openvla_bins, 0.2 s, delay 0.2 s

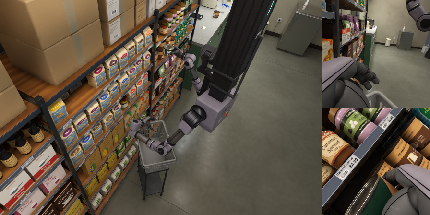R 62 -517 1962, -99 3 -16, -13 -75 64, 92, tips 16 -7 124, 25 100 125, 5 99 125, -17 112 119, -41 107 99. L -65 149 1896, 64 51 58, -14 81 -57, 83, tips 15 2 124, 25 -95 126, 5 -95 126, -15 -96 122, -38 -93 108. Base. Camera 2525, 8 -67 -74

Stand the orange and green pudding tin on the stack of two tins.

93 128 121 128 128 128 204 128 128 128 128 128 128 128 128 128 128 128 128 128 128 128 128 128 128 128 128 128 218 128 128 128 128 128 128 128 128 128 128 128 128 128 128 128 128 128 128
